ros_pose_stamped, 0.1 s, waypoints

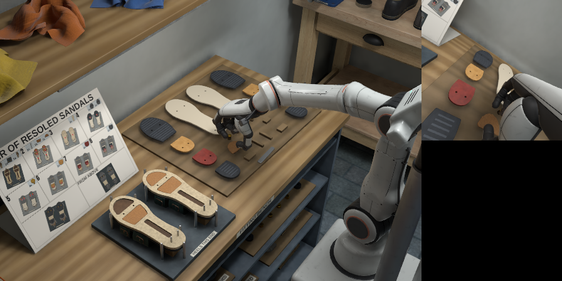R 572 -56 869, -1 1 -100, 99 -14 -1, 24, tips 24 34 155, 24 98 156, 9 62 105, -14 57 93, -30 55 85. Base. Camera -232 1146 2130, 45 -61 -66, -79 -61 2
pose: {position: {x: 0.5716, y: -0.0557, z: 0.8693}, orientation: {x: -0.756, y: -0.655, z: 0.000, w: 0.007}}
gripper: {position: 0.0244}
thumb: {thumb_x: 0.0240, thumb_y: 0.0343, thumb_z: 0.1548}
index: {index_x: 0.0240, index_y: 0.0979, index_z: 0.1564}
middle: {middle_x: 0.0093, middle_y: 0.0621, middle_z: 0.1052}
ring: {ring_x: -0.0137, ring_y: 0.0573, ring_z: 0.0932}
little: {little_x: -0.0303, little_y: 0.0552, little_z: 0.0846}
base: {forward: 0.0000, left: 0.0000, turn_left: 0.000}

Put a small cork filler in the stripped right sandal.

pose: {position: {x: 0.5716, y: -0.0741, z: 0.8644}, orientation: {x: -0.741, y: -0.672, z: 0.000, w: 0.007}}
gripper: {position: 0.0241}
thumb: {thumb_x: 0.0240, thumb_y: 0.0344, thumb_z: 0.1548}
index: {index_x: 0.0240, index_y: 0.0980, index_z: 0.1564}
middle: {middle_x: 0.0093, middle_y: 0.0621, middle_z: 0.1054}
ring: {ring_x: -0.0137, ring_y: 0.0572, ring_z: 0.0934}
little: {little_x: -0.0300, little_y: 0.0553, little_z: 0.0851}
base: {forward: -0.0002, left: -0.0001, turn_left: 0.000}
